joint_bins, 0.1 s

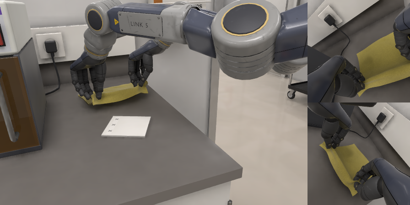R joints -37 65 38 50 -35 -67 11, 691 28 44, 4 12 -99, 100 -1 3, 0, tips 16 45 121, 22 59 126, 3 55 125, -12 51 121, -28 53 109. L joints 9 80 -51 23 59 -58 -15, 764 153 46, 0 0 -100, -93 37 0, 0, tips 14 -37 125, 22 -52 126, 3 -50 126, -12 -47 122, -27 -49 109. Torso joints 524. Camera 333 671 277, 41 -83 -38, -90 -42 -4

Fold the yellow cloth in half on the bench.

128 129 128 128 128 127 128 0 128 128 128 128 128 128 128 128 128 128 128 128 128 128 128 128 129 128 127 128 127 128 0 128 128 128 128 128 128 128 128 128 128 128 128 128 128 128 128
